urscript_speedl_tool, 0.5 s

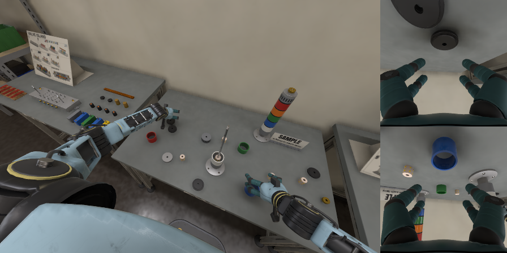R 284 597 198, -1 73 68, -100 0 -2, 80, tips 18 -48 131, 19 48 131, -19 48 131, -19 -48 131. L -123 644 625, 15 73 67, -98 1 21, 64, tips 18 40 125, 19 -40 127, -19 -41 127, -19 40 126. Base. Camera 709, 0 78 63, 100 0 0

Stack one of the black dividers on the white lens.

speedl(in_tool([0.000, 0.000, 0.000, 0.00, 0.00, 0.00]), a=5) # right
rq_move(72) # right
set_thumb([0.000, 0.000, 0.000]) # right
set_index([0.000, 0.000, 0.000]) # right
set_middle([0.000, 0.000, 0.000]) # right
set_ring([0.000, 0.000, 0.000]) # right
speedl(in_tool([0.004, -0.001, 0.005, 0.00, 0.00, 0.00]), a=5) # left
rq_move(107) # left
set_thumb([0.000, -0.002, -0.003]) # left
set_index([0.000, 0.003, -0.005]) # left
set_middle([0.000, 0.002, -0.004]) # left
set_ring([0.000, -0.002, -0.004]) # left
set_base([0.000, 0.000, 0.000])
